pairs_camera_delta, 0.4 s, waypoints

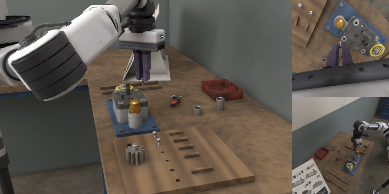R -7 -57 819, 3 93 36, -87 -15 46, 10. Base. Camera 383, -3 -93 -36

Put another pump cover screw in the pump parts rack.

position x=+28 y=+52 z=-115 rotation rx=+0.5 ry=+25.1 rz=+9.7 grip=-10 | base forward=+0 left=+0 turn_left=+0.0
